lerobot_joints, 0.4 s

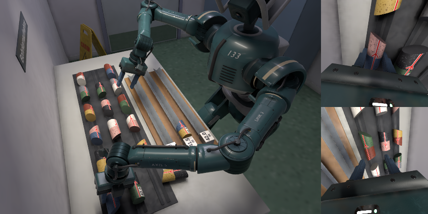R joints 102 54 -100 124 -112 76 -18, 469 -196 111, 48 1 -88, 88 1 48, 56. L joints 86 30 -91 58 81 -71 -60, 655 244 26, 27 0 -96, -96 0 -27, 41. Torso joints 305. Base. Camera 623 591 732, -27 -66 -70, -92 39 -1
{"right_j1.pos": 101.7, "right_j2.pos": 54.5, "right_j3.pos": -99.8, "right_j4.pos": 124.1, "right_j5.pos": -111.8, "right_j6.pos": 76.0, "right_j7.pos": -17.6, "right_grip.pos": 51, "left_j1.pos": 85.5, "left_j2.pos": 30.3, "left_j3.pos": -91.3, "left_j4.pos": 58.5, "left_j5.pos": 80.8, "left_j6.pos": -71.3, "left_j7.pos": -60.3, "left_grip.pos": 38, "t1.pos": 304.8, "forward.pos": 0.0, "left.pos": 0.0, "turn_left.pos": 0.0}

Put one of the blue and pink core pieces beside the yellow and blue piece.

{"right_j1.pos": 101.7, "right_j2.pos": 54.6, "right_j3.pos": -99.8, "right_j4.pos": 124.2, "right_j5.pos": -111.8, "right_j6.pos": 76.0, "right_j7.pos": -17.6, "right_grip.pos": 51, "left_j1.pos": 87.8, "left_j2.pos": 30.8, "left_j3.pos": -90.2, "left_j4.pos": 59.6, "left_j5.pos": 81.2, "left_j6.pos": -74.2, "left_j7.pos": -60.2, "left_grip.pos": 29, "t1.pos": 304.9, "forward.pos": -0.1, "left.pos": -0.2, "turn_left.pos": 0.0}
